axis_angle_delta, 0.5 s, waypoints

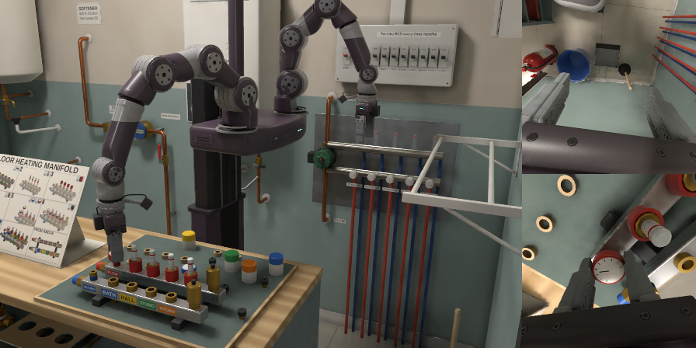R -49 -609 956, 0 0 -100, 83 -56 0, 38. L 322 256 1154, 0 0 -100, 0 100 0, 94. Base. Camera 847 -1416 1505, -48 83 -28, 87 50 0

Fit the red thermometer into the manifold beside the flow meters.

right position: 0.0 0.0 0.0; rotation: 0.11 0.47 -0.87 0.8; gripper: 5.9
left position: 0.1 0.0 0.0; rotation: -0.76 0.65 0.01 0.1
base: 0.0 0.0 0.0
